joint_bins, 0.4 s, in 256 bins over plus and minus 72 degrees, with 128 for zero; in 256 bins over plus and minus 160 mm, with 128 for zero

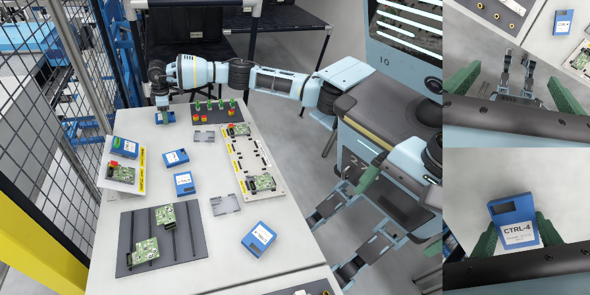R joints 107 65 -71 43 -99 91 -8, 503 -693 16, 0 0 -100, 27 96 0, 59. L joints 143 27 -69 110 123 -110 94, 354 92 297, 0 0 -100, 0 -100 0, 110. Torso joints 377. Base. Camera 699 112 624, -37 -61 -70, -87 49 3

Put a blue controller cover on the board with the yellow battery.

134 137 130 146 128 138 119 113 128 128 128 128 128 128 128 255 128 128 128 128
